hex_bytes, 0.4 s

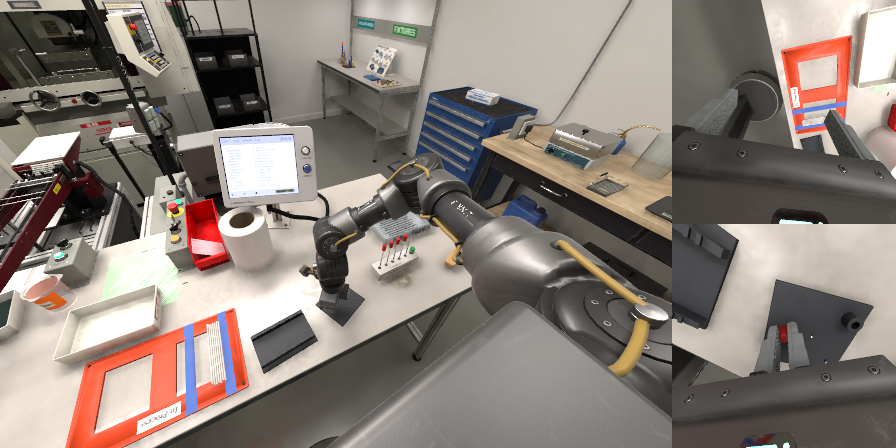R -10 702 379, 0 100 0, 21 0 98, 11. L -535 377 28, 0 100 1, -2 -1 100, 110. Base. Camera 725, 0 69 73, 100 0 0

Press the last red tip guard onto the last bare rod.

78D88E55E800800800FFF800800800800800800000800800800
